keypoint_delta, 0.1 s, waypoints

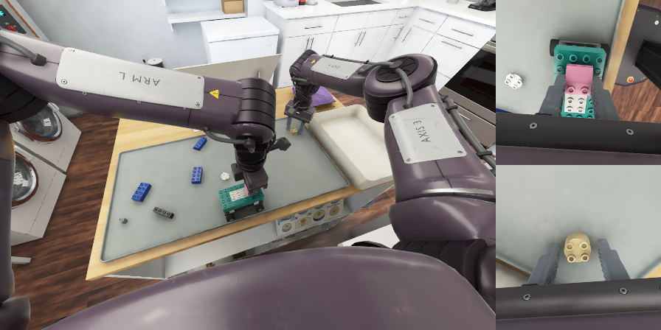R 208 512 568, 0 100 0, -84 0 54, 46. L 6 430 232, -1 100 0, 34 0 -94, 30. Base. Head -12 54. Camera 540, 0 81 58, 100 0 0

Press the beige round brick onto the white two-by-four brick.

R500500500 L500501500490499529511499472 B500500500 E497500
